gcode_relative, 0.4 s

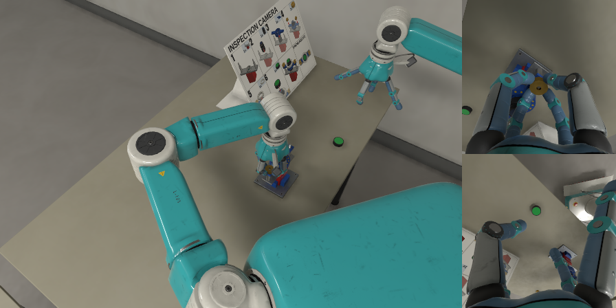R 498 -275 219, 0 0 -100, -55 84 0, 50, tips 0 -32 123, 93 0 111, 0 32 123, -95 0 110. L 406 40 115, 0 0 -100, -49 87 0, 20, tips 0 17 123, 17 0 123, 0 -16 123, -16 0 123. Camera -109 305 897, 60 -18 -78, -29 -96 0

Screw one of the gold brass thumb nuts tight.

T1 G91 G1 X0.0 Y0.0 Z0.0 A0.0 B0.0 C0.0 S50.5
T2 G91 G1 X0.0 Y0.0 Z0.0 A0.0 B0.0 C0.0 S30.4
T2 M100 (thumb) 0.0 9.9 3.0
T2 M100 (index) 11.4 0.0 3.6
T2 M100 (middle) 0.0 -14.2 3.4
T2 M100 (ring) -12.3 0.0 3.6
